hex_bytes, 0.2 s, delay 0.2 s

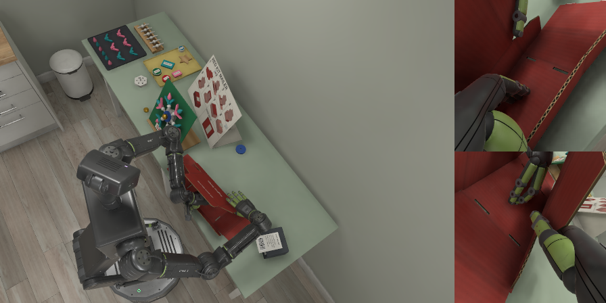R 228 1554 491, 13 97 21, -71 -6 71, 29, tips 54 104 75, 27 142 95, 4 154 102, -18 145 97, -40 123 85. L 32 1579 519, 3 100 0, -96 3 -27, 96, tips 17 9 122, 21 -105 125, 4 -106 125, -12 -107 122, -28 -103 103. Base. Camera 2444, 9 88 47, 100 -10 0

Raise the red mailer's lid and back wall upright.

8217FE820800800800B487FF7F680080080080080080080080080080080080080082886F7AE8008008000B7800800800800800800800800800800800800800800800800800800
